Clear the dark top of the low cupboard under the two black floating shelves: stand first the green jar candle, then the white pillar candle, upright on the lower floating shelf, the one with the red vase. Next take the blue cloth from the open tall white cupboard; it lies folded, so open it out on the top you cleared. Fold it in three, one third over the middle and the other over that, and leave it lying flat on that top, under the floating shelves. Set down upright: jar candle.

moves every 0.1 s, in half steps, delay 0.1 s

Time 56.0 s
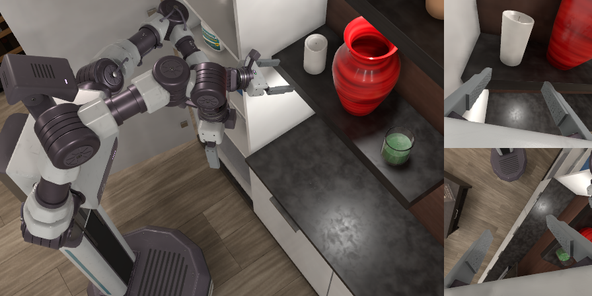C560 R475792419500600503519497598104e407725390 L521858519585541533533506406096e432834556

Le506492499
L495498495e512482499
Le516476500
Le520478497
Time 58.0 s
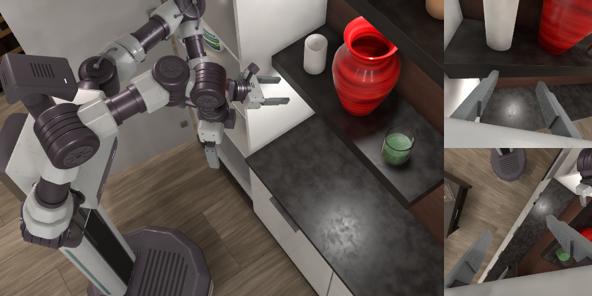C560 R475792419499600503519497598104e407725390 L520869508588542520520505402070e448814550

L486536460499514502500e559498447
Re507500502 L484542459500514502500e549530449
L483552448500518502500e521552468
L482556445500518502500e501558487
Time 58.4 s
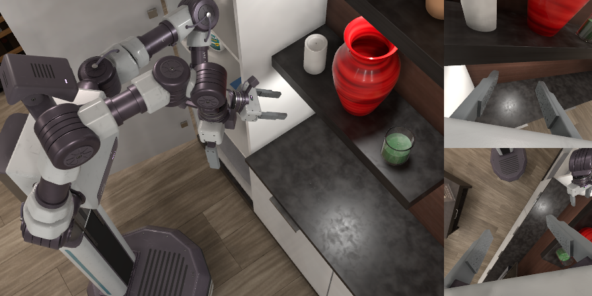C560 R475792419500600503519497598104e407724390 L519877501589543512511505401070e456814543

L485544454500516500500e489546498
L486526468500510500500
L489510482
L491502490500502500500e495504505
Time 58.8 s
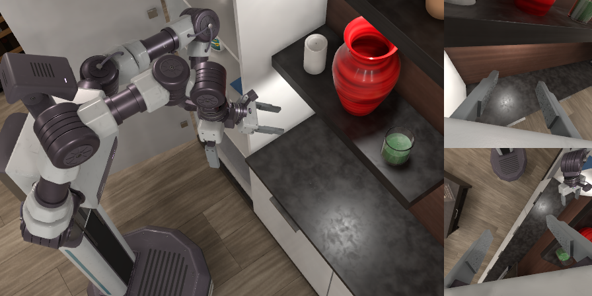C560 R475792419500600503519497598104e407724390 L518885493590544504502505400070e456824540

hold
L493498498
hold
Le486510512
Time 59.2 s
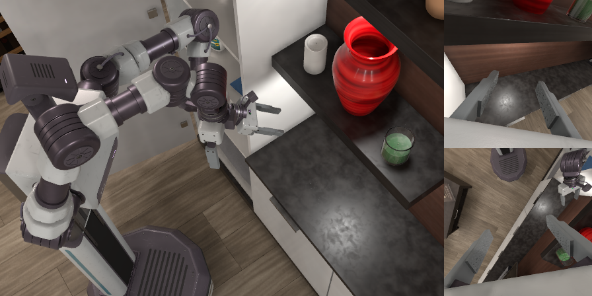C560 R475792419500600503519497598104e407724390 L518885493590544503502505400070e455825541

Le472524521
Le463534525
Le462534522
Le461534518
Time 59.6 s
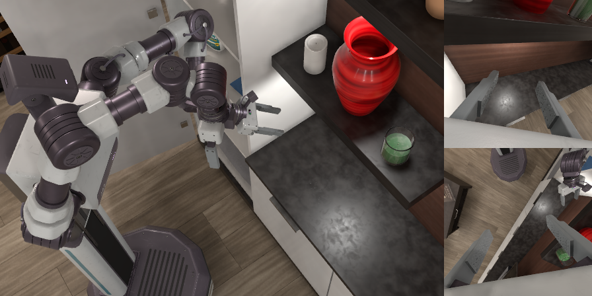C560 R475792419500600503519497598104e407725390 L518885493590544504502505400070e451829544

Le463534515
Le464534513
L495498495e465534510
Le465534508
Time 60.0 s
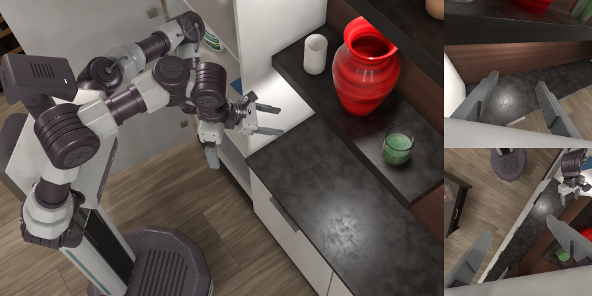C560 R475792419500600503519497598104e407724390 L518885493590544504502505400070e443836547

Le465534507
Le466536504
Le466536502
Le465538500
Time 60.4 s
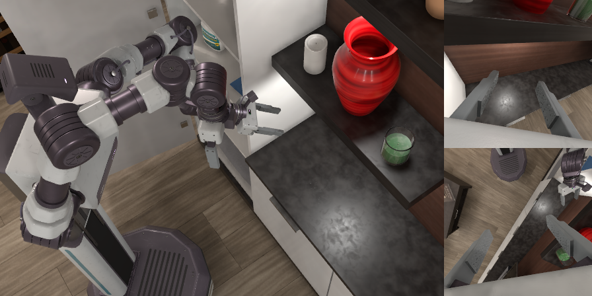C560 R475792419499600503519497598104e407725390 L518885493590544503502505400070e435845549

Le462540497
Le462542495
Le461544491
Le460546487
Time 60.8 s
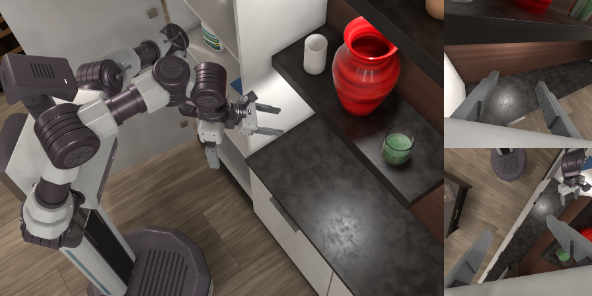C560 R475792419500600503519497598104e407725390 L518885493590544503501505400070e427854548

Le456548482
Le455552476
Le454554470
Le452558464
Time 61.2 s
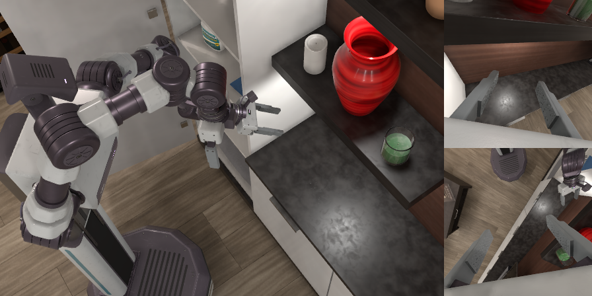C560 R475792419500600503519497598104e407724390 L518885493590544503501505400070e418864543

Le453558458
Le452560448
Le454560439
Le456560430
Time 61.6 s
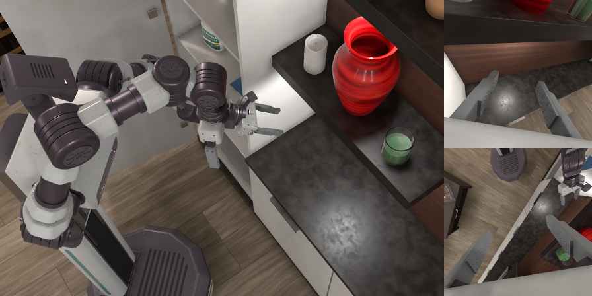C560 R475792419500600503519497598104e407725390 L518885493590544503501505400070e411873537

Le458558422
Le469542433
hold
hold
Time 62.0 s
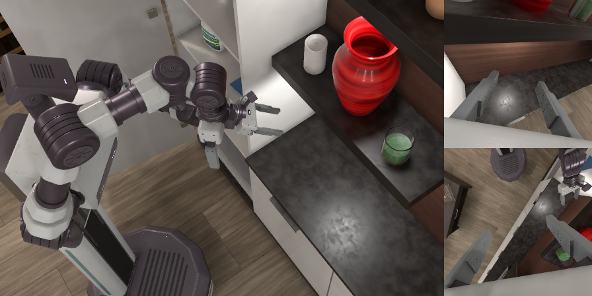C560 R475792419500600503519497598104e407725390 L517885493590544503501505400070e402884523

hold
L486514503499496504500
L473532507498494509500
L459550508498490511500
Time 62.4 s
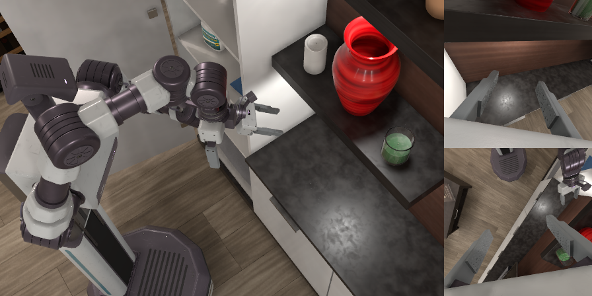C560 R475792419500600503519497598104e407725390 L516887494589546504503504400070e401884521

L451560512497488513500
L448568513497486515500
L448568515497484515500
L448570513498484517500
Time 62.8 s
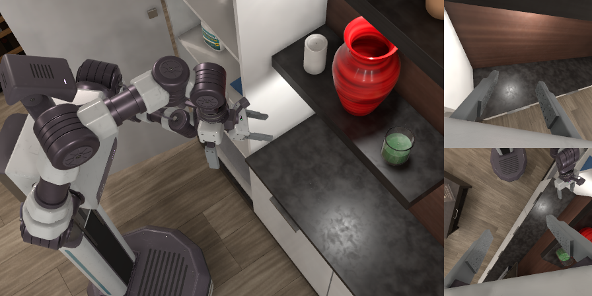C560 R475792419500600503519497598104e407725390 L506901497583555511512503401070e391888514

L448570513498486517500
L448568515498486517500
L447564519497484515500
L446558523497484515500
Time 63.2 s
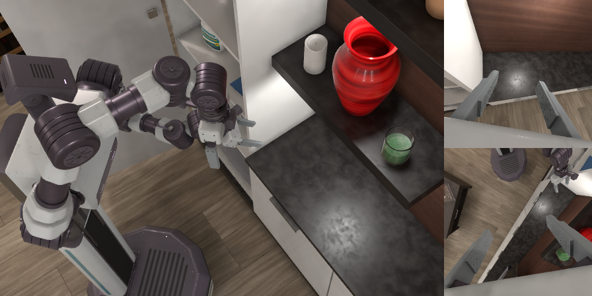C560 R475792419500600503519497598104e407725390 L495916501574564518521503402070e384890508

L446552532497486513500
L448542541497484511500
L448534550497484511500
L448524558494482510500
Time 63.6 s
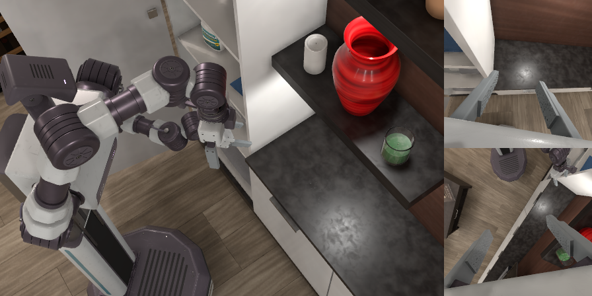C560 R475792419500600503519497598104e407725390 L486924507567570524530503405070e378889508

L450520564496484509500
L450518566496484509500
L450518566496484507500
L451518568496482507500
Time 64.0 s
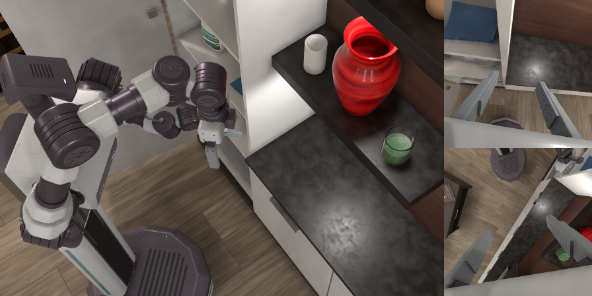C560 R475792419500600503519497598104e408725390 L475930523559575529542502409070e368884516

L456516566496482507500
L465512566496486507500
L473510568496488507500
L483508572496490507500
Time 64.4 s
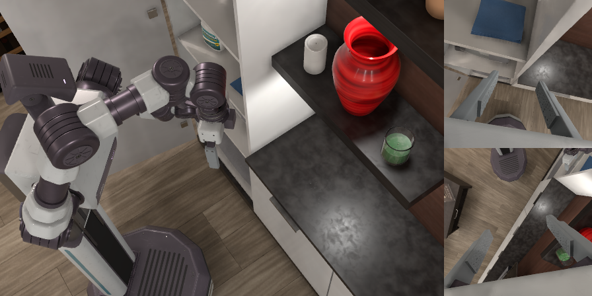C560 R475792419500600503519497598104e408725390 L468933535552579533551502414070e363882517

L489504575496492507500
L494502578496494507500
L497500573497494505500
L500500558497496505500
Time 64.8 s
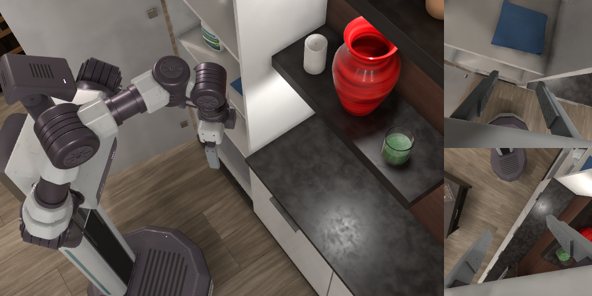C560 R475792419500600503519497598104e408725390 L467934553546582533556502417070e368885514

L499498539497496505500
L498496519499498502500
hold
hold
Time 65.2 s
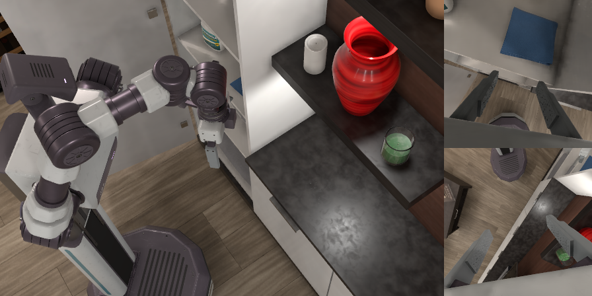C560 R475792419500600503519497598104e408725390 L467934558544583533557502418070e373885515

hold
hold
hold
hold
L500498502
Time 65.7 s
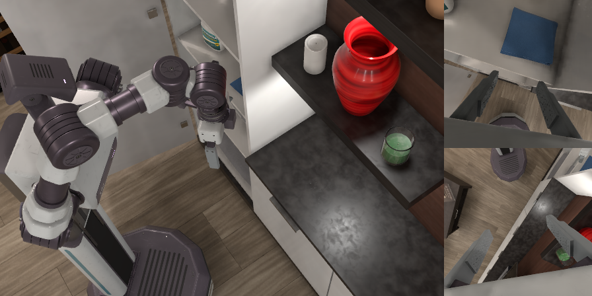C560 R475792419500600503519497598104e408725390 L467934558544583533557502418070e373885515

hold
hold
hold
L510498506
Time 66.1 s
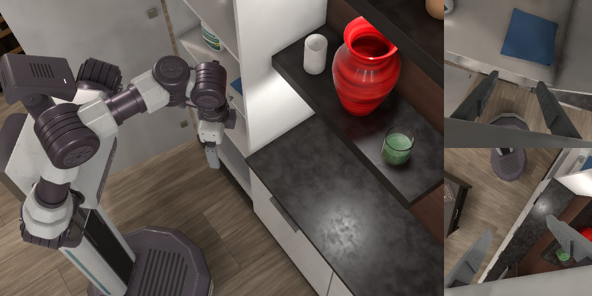C560 R475792419500600503519497598104e408725390 L467934558544583533557502418070e373885515

L524502513499500502500
L540502519
L546504522497500503500
L551504525497500503500
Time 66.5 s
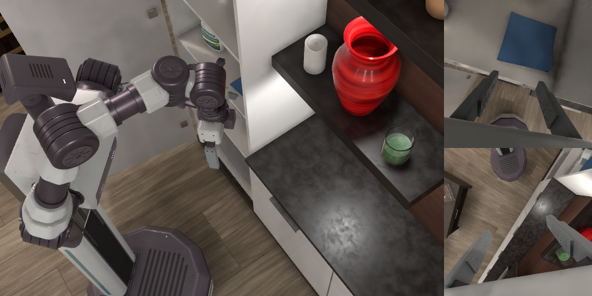C560 R475792419500600503519497598104e408725390 L473935561543584532557502418070e379886517

L549504523497500505500
L544508522497500505500
L540516521
L531528517499500502500
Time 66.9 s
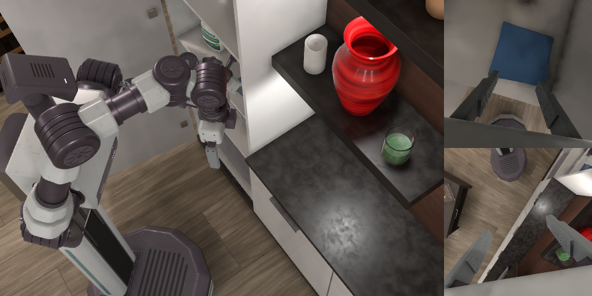C560 R475792419500600503519497598104e407725390 L484938567540586530557502418070e393884523

L524536513
L512534507
L505526503
L500512502
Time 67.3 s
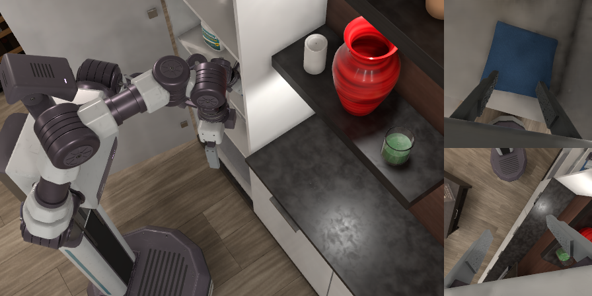C560 R475792419500600503519497598104e407724390 L488944569539587530557502418070e396883525

hold
hold
hold
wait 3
L500500498
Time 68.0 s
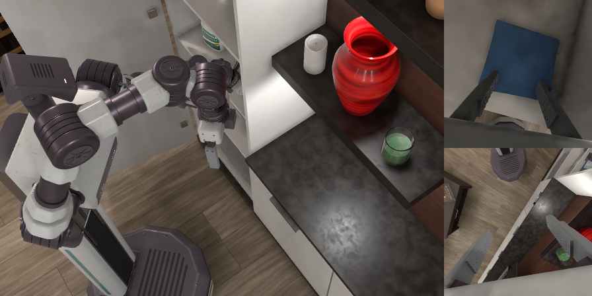C560 R475792419500600503519497598104e407725390 L488945569540587530557502418070e396882526

hold
L500500500
L500502500
L500502500
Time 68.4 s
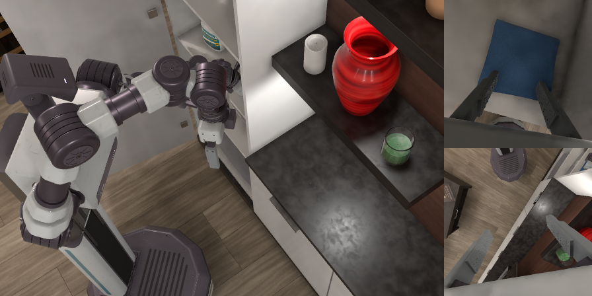C560 R475792419500600503519497598104e407725390 L488946569540587530557502418070e397882526

L500502500
L500500500
L500502500
L500502500
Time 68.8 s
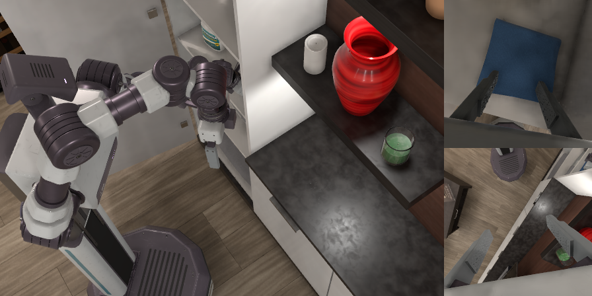C560 R475792419500600503519497598104e407725390 L489947570540587530557502418070e397882526

L500502500500500500494
hold
hold
L498498499
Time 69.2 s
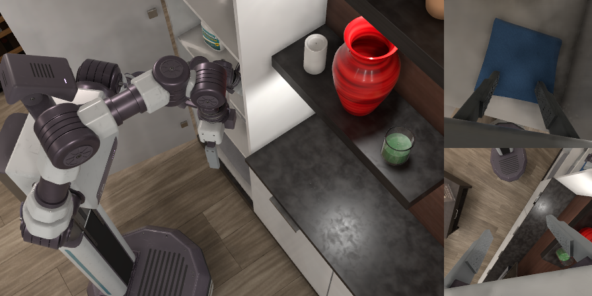C560 R475792419500600503519497598104e407725390 L489948570540587530557502418064e398882526

L498500500500500498494
hold
L498500500
L500500498
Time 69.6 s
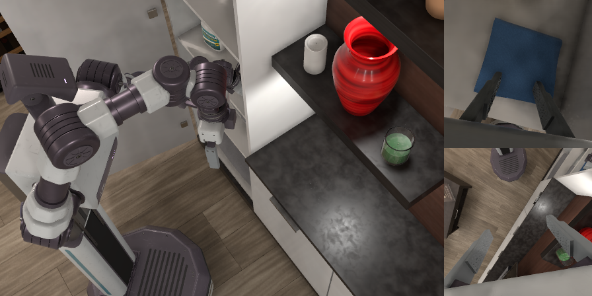C560 R475792419500600503519497598104e407725390 L489948570540587530557502418058e398882526

L500502498500500500494
hold
hold
L498500500
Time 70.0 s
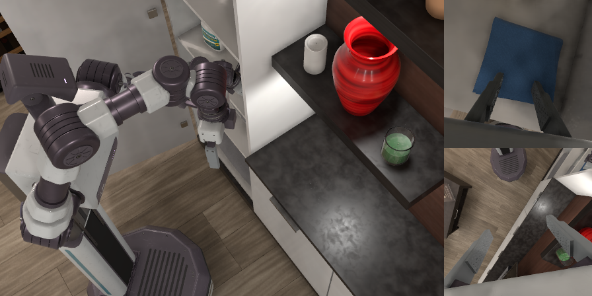C560 R475792419500600503519497598104e407725390 L490949570540587530557502418052e398882526

L500500500500500500493
L500502500
L500502500
L500502500
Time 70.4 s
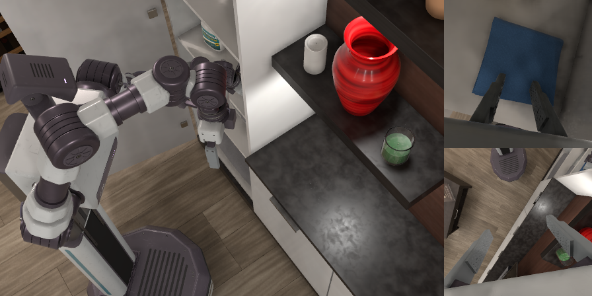C560 R475792419500600503519497598104e407725390 L490950570540587530557502418045e399882527

L500502500
hold
hold
hold
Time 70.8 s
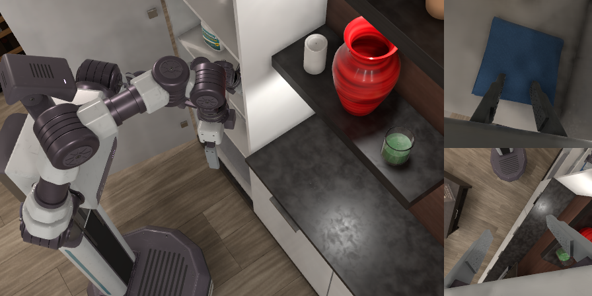C560 R475792419500600503519497598104e407725390 L490950571540587530557502418045e399882527

L498502500
L498504500
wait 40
L498504499500500500495
hold
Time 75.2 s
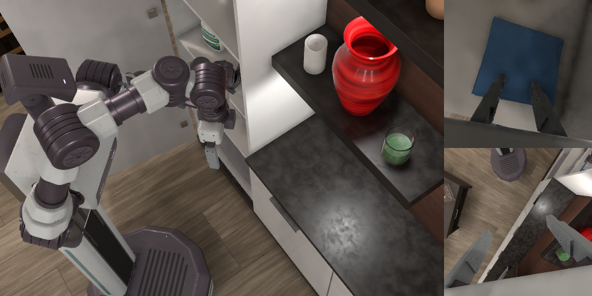C560 R475792419500600503519497598104e408725390 L490950571540587530557502418045e399881527

hold
hold
L498504499
hold
hold
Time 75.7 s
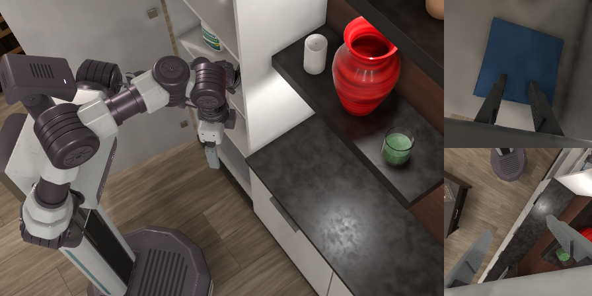C560 R475792419500600503519497598104e407725390 L490950571540587530557502418040e399881527

hold
hold
hold
hold
hold
hold
hold
hold
hold
hold
L498504500
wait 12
L496504499
hold
hold
hold
L498504499
hold
hold
hold
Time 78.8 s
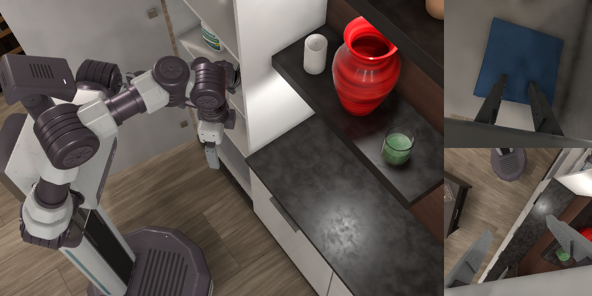C560 R475792419500600503519497598104e407725390 L490950571540587530557502418040e399881527

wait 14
L498506499500500500493
hold
L496504499
hold
L498504499
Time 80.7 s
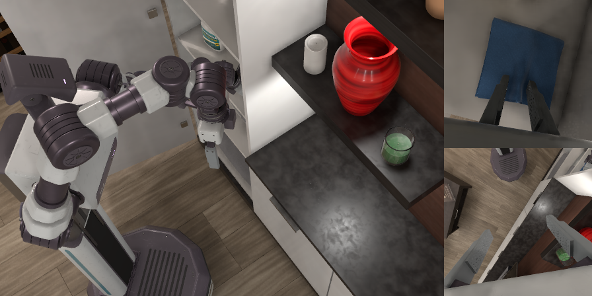C560 R475792419500600503519497598104e408725390 L491950571540587530557502418033e399881527

hold
hold
hold
hold
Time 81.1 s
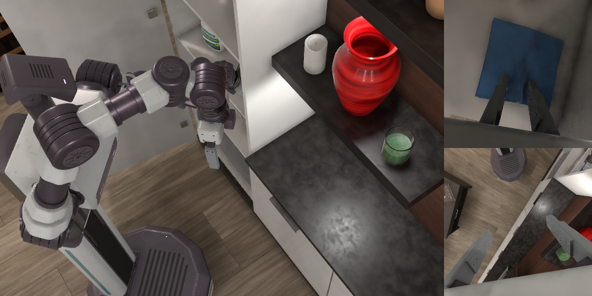C560 R475792419500600503519497598104e407725390 L491950571540587530557502418033e399881527

hold
hold
hold
hold
hold
hold
L498506499
hold
L498504499
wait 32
L498504499500500500494
hold
hold
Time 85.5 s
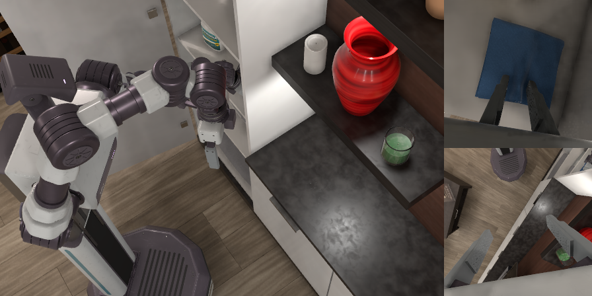C560 R475792419500600503519497598104e408725390 L491950571540587530557502418029e399881527

hold
L498504499
hold
hold
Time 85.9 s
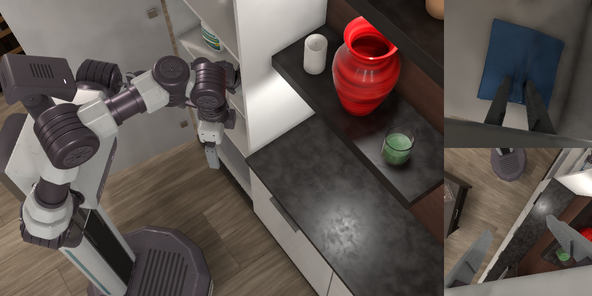C560 R475792419500600503519497598104e407725390 L491950571540586530557502418026e400881527

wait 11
L498506499
hold
L497504497
hold
hold
L498506499
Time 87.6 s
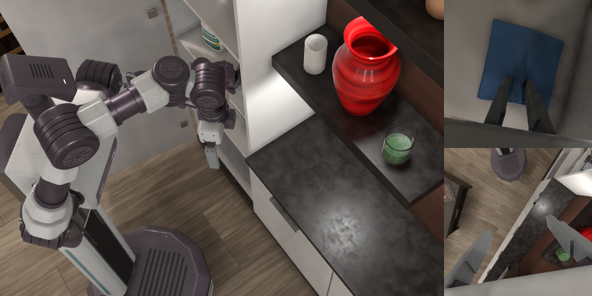C560 R475792419500600503519497598104e408725390 L491950571540586530557502418026e400881527

hold
L498504499
hold
hold
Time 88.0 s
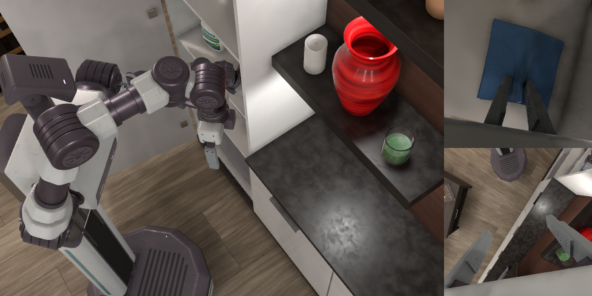C560 R475792419500600503519497598104e408725390 L491950571540586530557502418026e400881527

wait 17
L498506499
hold
L497504497
hold
L498506499
L498506499500500500494
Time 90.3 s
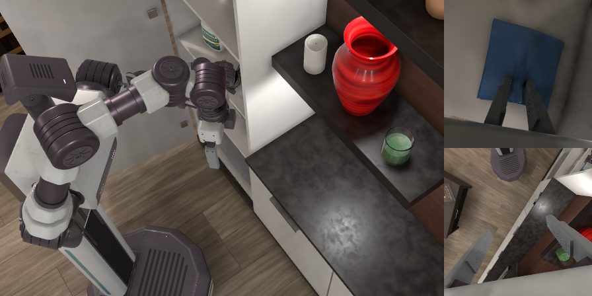C560 R475792419500600503519497598104e408725390 L491950571540586530557502418026e400881527

L497504497
hold
hold
L496504499500500500494
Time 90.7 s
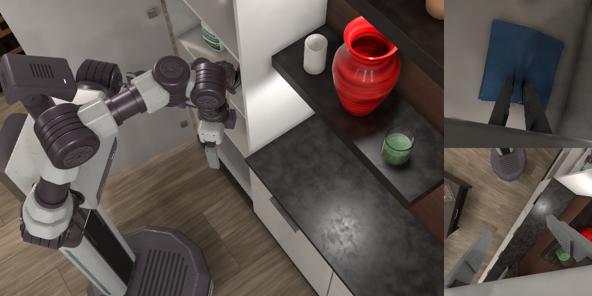C560 R475792419500600503519497598104e407725390 L491951571540586530557502418020e399881527

hold
hold
hold
L498504499
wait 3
L498504499499500502495
